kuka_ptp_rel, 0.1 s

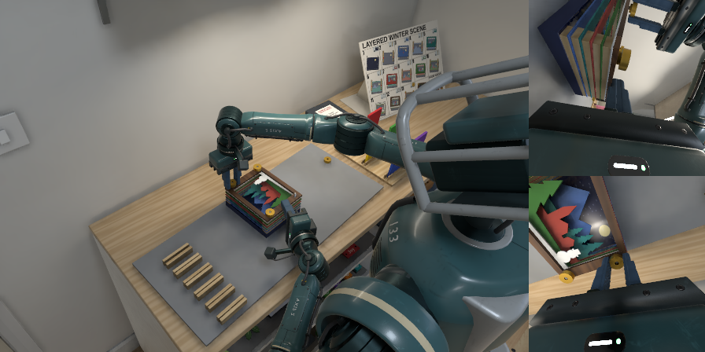R joints 85 -2 -83 36 -98 90 47, 606 -31 900, 0 0 -100, 16 99 0, 22. L joints 18 18 -64 112 -44 -41 -25, 444 -74 895, 85 -52 -5, 4 -3 100, 0. Torso joints 362. Base. Camera 9 515 1694, 48 -55 -69, -73 -68 3

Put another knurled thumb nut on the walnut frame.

R: PTP_REL {A1 -0.07, A2 0.05, A3 0.18, A4 0.10, A5 -0.19, A6 0.03, A7 10.17}
R: GRIP(0.2)
L: GRIP(0.5)
